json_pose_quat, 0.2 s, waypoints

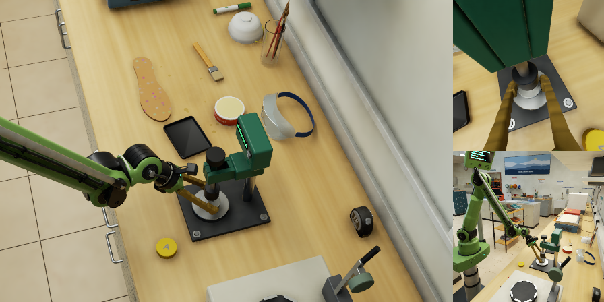R 743 102 52, 67 -11 -73, -16 -99 0, 51. Camera 394 -739 1500, 24 54 -80, 95 -31 8
{"arm": {"position": [0.743, 0.102, 0.052], "rotation": [0.031, 0.928, -0.073, 0.363], "gripper": 0.051}}

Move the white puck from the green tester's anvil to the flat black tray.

{"arm": {"position": [0.731, 0.104, 0.058], "rotation": [0.031, 0.928, -0.073, 0.364], "gripper": 0.043}}
